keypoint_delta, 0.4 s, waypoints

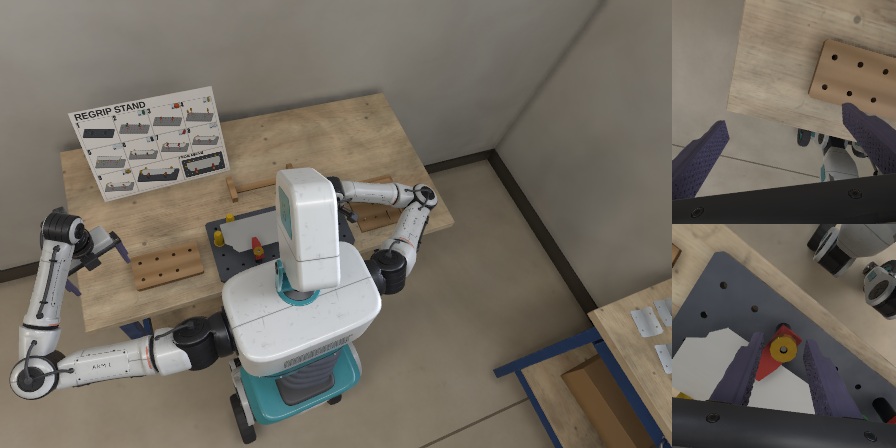R 136 1257 659, 0 100 0, -63 0 -78, 45. L -444 1159 446, 0 100 1, 71 -1 70, 128. Base. Camera 1328, 13 87 48, 99 -15 0

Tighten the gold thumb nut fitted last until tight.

R500500500494500492506500508 L500500500 B500500500
